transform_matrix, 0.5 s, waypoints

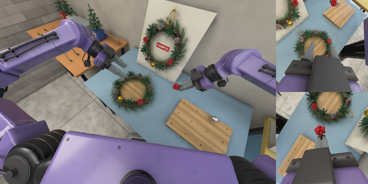R 399 -171 190, 1 54 -84, 98 15 11, 4. L 425 126 249, 1 -70 -72, -100 -1 0, 48. Base. Camera 117 9 573, 51 7 -86, 13 -99 0
right matrix: -0.187 0.982 0.011 0.399 0.830 0.152 0.538 -0.171 0.526 0.110 -0.843 0.190; gripper: 0.004
left matrix: 0.006 -1.000 0.006 0.425 -0.718 -0.008 -0.696 0.126 0.696 0.000 -0.718 0.249; gripper: 0.048
base: 0.000 0.000 0.000

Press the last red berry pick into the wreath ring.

right matrix: -0.005 1.000 0.007 0.402 0.621 -0.002 0.784 -0.068 0.784 0.009 -0.621 0.206; gripper: 0.002
left matrix: 0.026 -0.999 0.025 0.408 -0.711 -0.036 -0.703 0.049 0.703 0.000 -0.711 0.269
base: 0.000 0.000 0.001
